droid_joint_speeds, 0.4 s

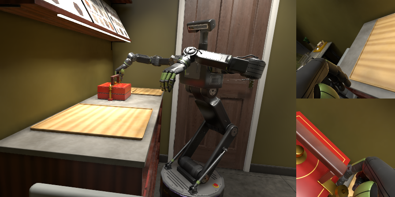R joints 61 86 -55 103 64 -69 45, 464 -507 994, 0 0 -100, 90 -43 0, 3, tips 3 35 125, 27 61 125, 6 44 75, -10 41 66, -22 40 60. L joints 87 67 -76 123 50 -82 69, 503 293 1048, 20 5 -98, -95 -22 -21, 24, tips 15 -27 124, 21 -66 125, 4 -67 126, -12 -66 122, -27 -69 109. Torso joints 408. Base. Camera 1006 1049 1196, -46 -86 -22, -89 46 4

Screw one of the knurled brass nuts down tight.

[0.00, 0.00, 0.00, 0.00, 0.00, 0.00, 0.00, 1.00, 0.017, -0.002, -0.003, -0.017, 0.004, 0.001, 0.000, 0.000, 0.000, 0.000, 0.000, 0.000, 0.000, 0.000, 0.000, 0.00, 0.00, 0.00, 0.00, 0.00, 0.00, 0.00, 0.74, 0.000, 0.000, 0.000, 0.000, 0.000, 0.000, 0.000, 0.000, 0.000, 0.000, 0.000, 0.000, 0.000, 0.000, 0.000, 0.000, 0.000, 0.000, 0.000]
